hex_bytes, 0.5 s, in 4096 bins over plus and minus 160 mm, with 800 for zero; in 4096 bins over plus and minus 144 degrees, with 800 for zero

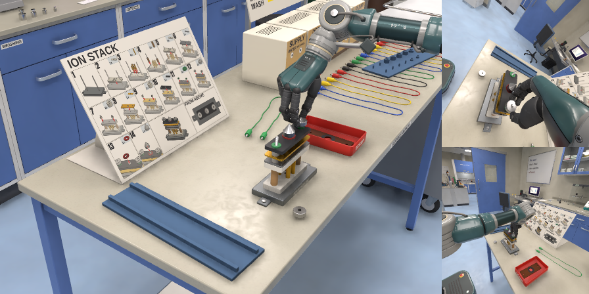R 172 491 978, -2 100 -1, -78 -2 -63, 17, tips 7 28 124, 24 62 126, 6 58 123, -10 43 56, -22 41 51. Base. Camera 636, 0 50 87, 100 0 0

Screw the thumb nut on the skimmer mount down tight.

8038027FA8037FB7FF9BC83777C80480287D8037FF8CA8178027EF8338067EC82E7FC8027FF
